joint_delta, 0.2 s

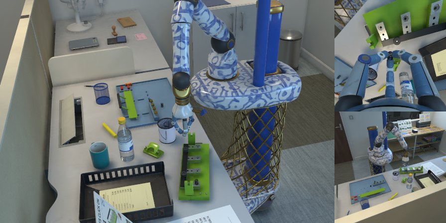R joints -25 36 25 120 -30 31 47, 331 280 141, 0 -1 -100, 90 43 -1, 10, tips 0 -13 147, 12 6 146, -11 6 147. Torso joints 593. Base. Camera 635 1588 1106, -15 -83 -54, -97 22 -6

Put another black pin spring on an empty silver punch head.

R449550526409480551477490t500505498i496497498m505496497 B500500500
